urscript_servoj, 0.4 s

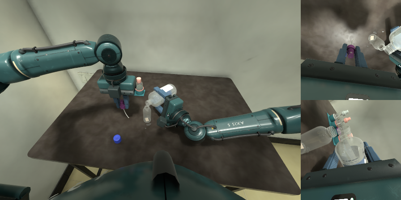R joints 79 35 -116 120 -41 -55 -145, 473 16 99, 77 64 -3, 12 -10 99, 64. L joints 91 41 -85 114 93 -95 72, 405 139 111, 0 0 -100, -1 -100 0, 22. Torso joints 269. Base. Head 5 45. Camera 110 7 442, 70 6 -71, 9 -100 0
servoj([1.3735, 0.6130, -2.0237, 2.0967, -0.7069, -0.9598, -2.5287]) # right
rq_move(107) # right
servoj([1.5875, 0.7182, -1.4830, 1.9831, 1.6214, -1.6562, 1.2606]) # left
rq_move(203) # left
set_torso([0.269])
set_base([0.000, 0.000, 0.0000])
set_head([0.0877, 0.7857])

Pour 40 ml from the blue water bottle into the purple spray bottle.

servoj([1.3787, 0.6118, -2.0284, 2.0926, -0.7134, -0.9616, -2.5447]) # right
rq_move(129) # right
rq_move(255) # left
